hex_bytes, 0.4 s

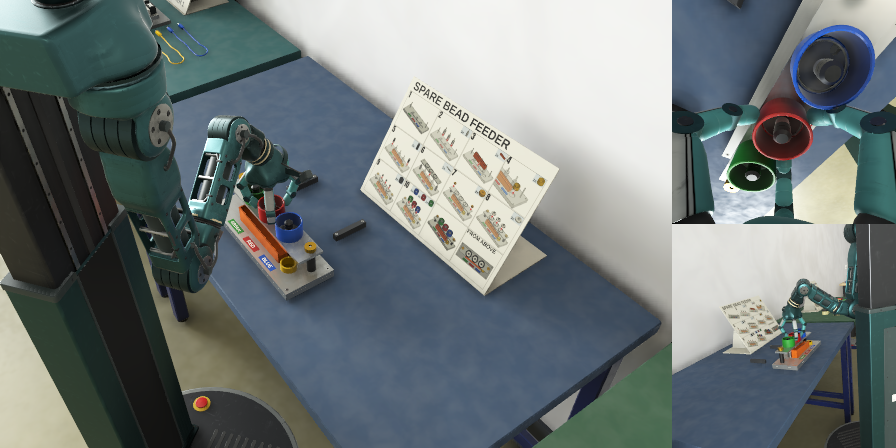R -155 984 1093, 0 100 0, -81 0 -59, 56, tips 0 -37 145, 30 17 143, -32 18 145. Base. Camera 1078, -1 69 73, 100 1 0

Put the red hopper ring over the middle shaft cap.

7F97EF6EB8008008009718007F282381B8128357F3802823800800800
